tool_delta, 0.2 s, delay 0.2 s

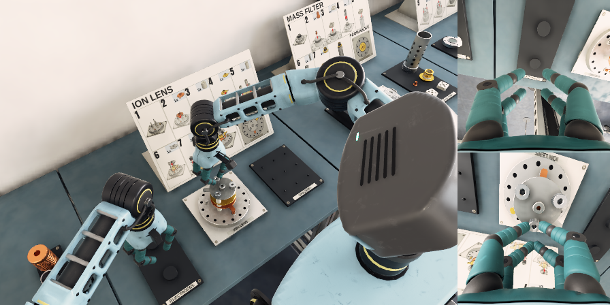R -77 778 560, 0 100 0, -67 0 -75, 10, tips 18 -12 130, 19 14 130, -19 5 130, -19 -5 130. L -197 728 325, 0 100 0, 67 0 74, 25, tips 19 21 131, 19 -21 131, -19 -20 131, -19 20 131. Base. Camera 892, -3 77 63, 100 4 0

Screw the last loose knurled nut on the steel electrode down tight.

R500497500500500515490t501523488i499464476m500467474r500533474 L500500500500500500499t500500500i500500500m500500500r500500500 B500500500
